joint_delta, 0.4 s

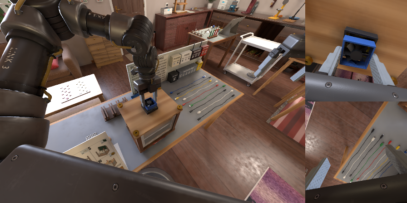R joints 142 33 -132 89 -85 42 132, 520 -360 1232, 0 0 -100, 0 100 0, 110. L joints 116 18 -108 111 -66 31 51, 436 98 1069, -19 -9 -98, 71 -70 -8, 55. Torso joints 762. Base. Head 12 50. Camera 126 16 1453, 63 13 -77, 21 -98 0

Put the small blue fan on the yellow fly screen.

L492499497500502491499488 B500500500
